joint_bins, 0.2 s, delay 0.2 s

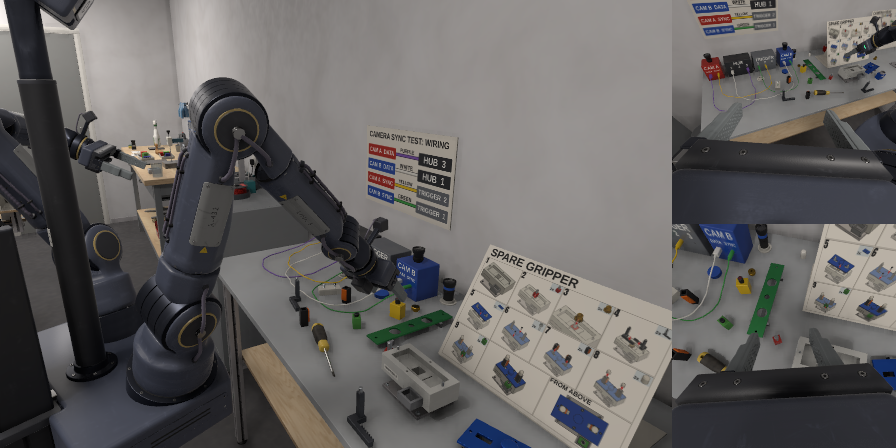R joints 1 8 -21 124 34 2 117, 473 -340 1066, 68 -3 -73, 1 -100 5, 66. L joints 25 -31 -29 113 38 86 77, 250 341 1284, 69 -58 -43, -66 -75 -5, 110. Torso joints 589. Base. Camera -253 -835 1497, 71 63 -30, 67 -75 0

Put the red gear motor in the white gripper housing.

158 156 160 125 113 105 142 154 128 128 128 128 128 128 128 255 128 128 128 128
